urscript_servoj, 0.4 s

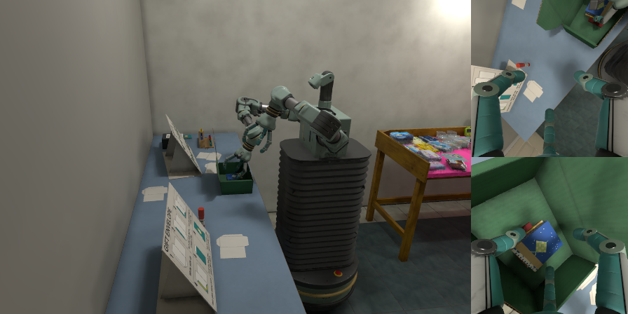R joints 99 15 -108 118 -149 95 -41, 499 -18 75, 50 0 -87, 44 -86 25, 88, tips 0 -52 147, 44 25 147, -47 28 147. L joints 137 53 -101 125 -111 106 -84, 431 241 330, 44 0 -90, -45 -86 -22, 88, tips 0 52 147, 45 -26 147, -45 -26 146. Torso joints 256. Base. Camera 710 1680 896, -12 -91 -40, -99 13 0
servoj([1.7230, 0.2668, -1.8877, 2.0536, -2.5967, 1.6654, -0.7119]) # right
rq_move(96) # right
set_thumb([0.000, -0.052, 0.147]) # right
set_index([0.044, 0.025, 0.147]) # right
set_middle([-0.047, 0.028, 0.147]) # right
servoj([2.3902, 0.9285, -1.7639, 2.1805, -1.9320, 1.8524, -1.4576]) # left
rq_move(96) # left
set_thumb([0.000, 0.052, 0.147]) # left
set_index([0.045, -0.026, 0.147]) # left
set_middle([-0.045, -0.026, 0.146]) # left
set_torso([0.256])
set_base([0.000, 0.000, 0.0000])

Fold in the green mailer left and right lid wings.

servoj([1.8642, 0.2864, -1.7960, 2.0854, -2.4392, 1.7183, -0.7799]) # right
rq_move(97) # right
set_thumb([0.000, -0.052, 0.146]) # right
set_index([0.045, 0.026, 0.147]) # right
set_middle([-0.045, 0.026, 0.147]) # right
set_thumb([0.000, 0.053, 0.147]) # left
set_index([0.045, -0.027, 0.147]) # left
set_middle([-0.046, -0.026, 0.147]) # left
set_base([0.000, 0.000, -0.0005])
